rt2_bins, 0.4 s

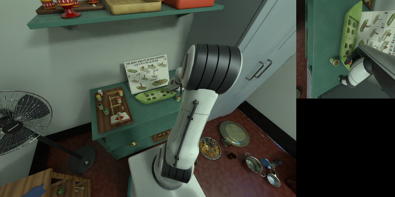R 523 -348 133, 4 -71 -71, 71 52 -47, 31, tips 22 30 176, 22 103 178, 9 62 105, -14 57 94, -30 55 85. Base. Camera 14 128 788, 61 -23 -76, -35 -94 0

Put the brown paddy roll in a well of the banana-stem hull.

0 130 126 126 176 140 117 197 128 128 128 128 128 128 128 128 128 128 128 128 128 128 128 128 128 128
